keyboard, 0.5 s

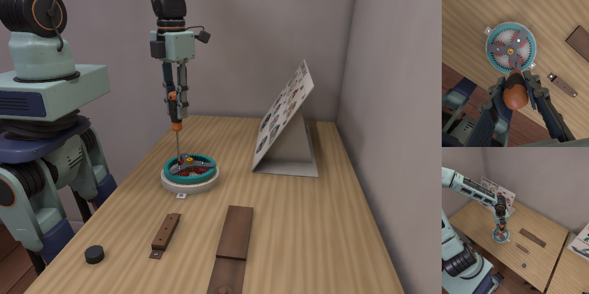R -112 245 769, 0 100 0, 68 0 -73, 31. Base. Camera 466, 0 42 91, 100 1 0

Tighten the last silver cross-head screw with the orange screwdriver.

> a4 w3 q60 x11
